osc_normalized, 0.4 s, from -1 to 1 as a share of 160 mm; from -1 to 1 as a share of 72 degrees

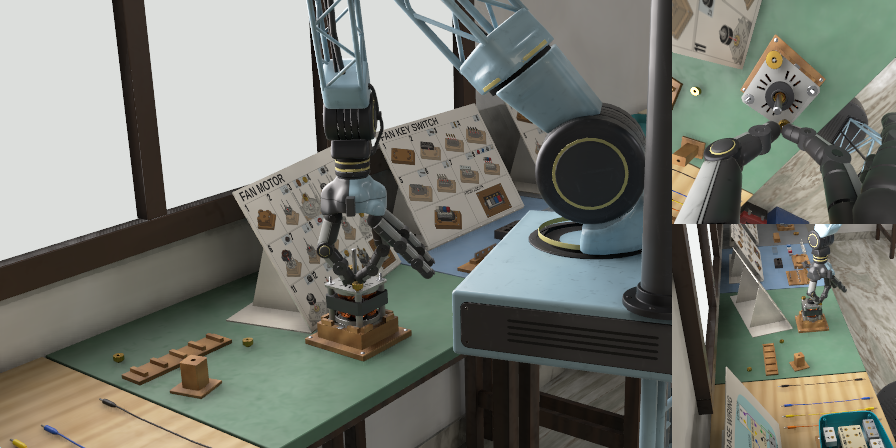R 507 -229 947, 1 1 -100, -95 -32 -1, 0, tips 0 -17 176, 30 123 158, 0 7 175, -30 124 158. Base. Camera -184 1257 1524, 42 -86 -29, -90 -42 -6

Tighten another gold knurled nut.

[-0.004, -0.001, 0.004, 0.000, -0.002, -0.002, 1.00, 0.000, 0.037, -0.007, 0.000, 0.000, 0.000, 0.000, -0.013, -0.007, 0.000, 0.000, 0.000, 0.000, 0.000, 0.000]
